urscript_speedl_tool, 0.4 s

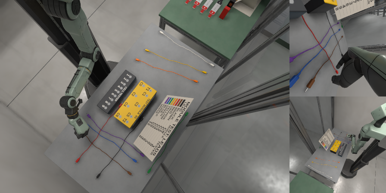R -427 1188 21, -42 79 -44, 76 4 -64, 16, tips 19 32 149, 20 81 150, 8 52 90, -13 48 80. Base. Camera 1289, 0 98 22, 100 0 0

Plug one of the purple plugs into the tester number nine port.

speedl(in_tool([-0.007, -0.002, -0.050, 0.49, -0.07, 0.50]), a=5)
rq_move(220)
set_thumb([0.000, 0.000, 0.000])
set_index([0.000, 0.000, 0.000])
set_middle([0.000, 0.000, 0.000])
set_ring([0.000, 0.000, 0.000])
set_base([0.000, 0.000, 0.000])
